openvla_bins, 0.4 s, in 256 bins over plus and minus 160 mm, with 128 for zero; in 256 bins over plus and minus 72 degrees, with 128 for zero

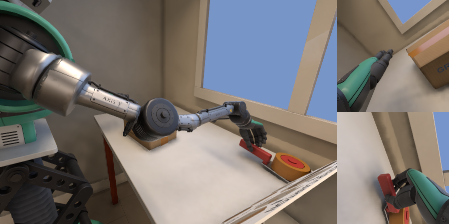R 353 144 706, 33 94 6, 61 -27 74, 17, tips 20 31 125, 22 65 126, 4 61 125, -12 51 118, -28 59 109. L -298 -14 959, 33 74 59, -65 63 -42, 30, tips 55 -104 74, 27 -143 96, 5 -154 102, -18 -145 97, -40 -123 85. Base. Camera 435, 1 -94 -34

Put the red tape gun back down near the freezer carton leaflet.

126 141 133 129 127 130 6 124 125 129 128 129 128 128 129 128 127 131 129 128 128 128 128 128 128 128 128 128 79 128 128 128 128 128 128 128 128 128 128 128 128 128 128 128 128 128 128
